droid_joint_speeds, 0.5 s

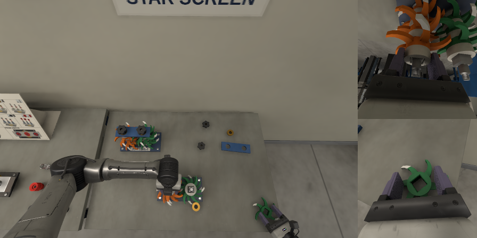R joints -15 59 -79 70 -115 -63 -13, 105 -443 33, 81 37 -45, 41 -91 0, 67. L joints 38 25 -91 115 58 -91 -93, 213 41 185, -34 2 -94, -7 -100 0, 51. Torso joints 592. Base. Head 0 66. Camera 219 0 918, 41 0 -91, 0 -100 0

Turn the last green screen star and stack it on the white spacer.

[0.01, 0.00, -0.01, -0.01, -0.02, 0.00, 0.01, 0.53, 0.00, 0.00, 0.00, 0.00, 0.00, 0.00, 0.00, 0.29, 0.000, 0.000, 0.000, 0.000, 0.00, 0.00]
